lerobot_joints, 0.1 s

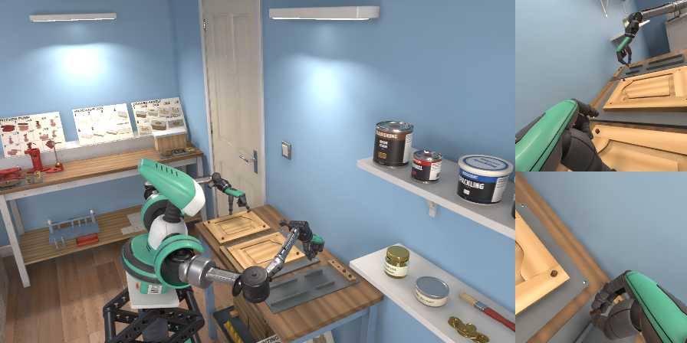R joints 104 51 -78 93 77 -65 19, 649 -178 93, 1 0 -100, 91 41 1, 4, tips 15 37 124, 23 54 125, 7 57 126, -10 43 56, -22 42 51. L joints 136 95 -116 109 135 -54 -40, 495 305 108, 6 -41 -91, -68 65 -34, 72, tips 15 12 123, 15 -105 124, 6 -44 74, -10 -40 66, -21 -40 59. Torso joints 130. Base. Camera -81 -1460 1089, 33 86 -38, 93 -37 -2
{"right_j1.pos": 103.6, "right_j2.pos": 50.7, "right_j3.pos": -77.5, "right_j4.pos": 92.7, "right_j5.pos": 77.0, "right_j6.pos": -64.6, "right_j7.pos": 19.0, "right_grip.pos": 4, "right_thumb_x.pos": 14.9, "right_thumb_y.pos": 36.5, "right_thumb_z.pos": 124.1, "right_index_x.pos": 23.5, "right_index_y.pos": 54.5, "right_index_z.pos": 125.0, "right_middle_x.pos": 6.6, "right_middle_y.pos": 56.8, "right_middle_z.pos": 125.5, "right_ring_x.pos": -9.9, "right_ring_y.pos": 42.9, "right_ring_z.pos": 56.5, "right_little_x.pos": -21.7, "right_little_y.pos": 41.7, "right_little_z.pos": 51.4, "left_j1.pos": 136.4, "left_j2.pos": 94.9, "left_j3.pos": -116.1, "left_j4.pos": 108.7, "left_j5.pos": 134.7, "left_j6.pos": -54.4, "left_j7.pos": -40.5, "left_grip.pos": 75, "left_thumb_x.pos": 15.3, "left_thumb_y.pos": 12.1, "left_thumb_z.pos": 123.1, "left_index_x.pos": 15.3, "left_index_y.pos": -105.5, "left_index_z.pos": 123.8, "left_middle_x.pos": 6.0, "left_middle_y.pos": -43.6, "left_middle_z.pos": 74.0, "left_ring_x.pos": -9.8, "left_ring_y.pos": -40.3, "left_ring_z.pos": 65.7, "left_little_x.pos": -21.4, "left_little_y.pos": -39.5, "left_little_z.pos": 59.0, "t1.pos": 129.9, "forward.pos": 0.0, "left.pos": 0.0, "turn_left.pos": 0.0}

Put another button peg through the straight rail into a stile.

{"right_j1.pos": 102.4, "right_j2.pos": 54.3, "right_j3.pos": -76.3, "right_j4.pos": 99.7, "right_j5.pos": 79.2, "right_j6.pos": -64.6, "right_j7.pos": 16.6, "right_grip.pos": 0, "right_thumb_x.pos": 14.5, "right_thumb_y.pos": 46.6, "right_thumb_z.pos": 121.0, "right_index_x.pos": 22.7, "right_index_y.pos": 51.0, "right_index_z.pos": 124.4, "right_middle_x.pos": 6.1, "right_middle_y.pos": 51.1, "right_middle_z.pos": 123.1, "right_ring_x.pos": -10.0, "right_ring_y.pos": 42.7, "right_ring_z.pos": 56.5, "right_little_x.pos": -21.4, "right_little_y.pos": 41.7, "right_little_z.pos": 51.4, "left_j1.pos": 136.4, "left_j2.pos": 95.0, "left_j3.pos": -116.0, "left_j4.pos": 108.8, "left_j5.pos": 134.6, "left_j6.pos": -54.4, "left_j7.pos": -40.4, "left_grip.pos": 74, "left_thumb_x.pos": 15.4, "left_thumb_y.pos": 11.4, "left_thumb_z.pos": 122.8, "left_index_x.pos": 15.4, "left_index_y.pos": -105.8, "left_index_z.pos": 123.7, "left_middle_x.pos": 6.0, "left_middle_y.pos": -43.7, "left_middle_z.pos": 73.7, "left_ring_x.pos": -9.8, "left_ring_y.pos": -40.3, "left_ring_z.pos": 65.8, "left_little_x.pos": -21.3, "left_little_y.pos": -39.5, "left_little_z.pos": 59.1, "t1.pos": 130.0, "forward.pos": -0.1, "left.pos": 0.0, "turn_left.pos": 0.0}
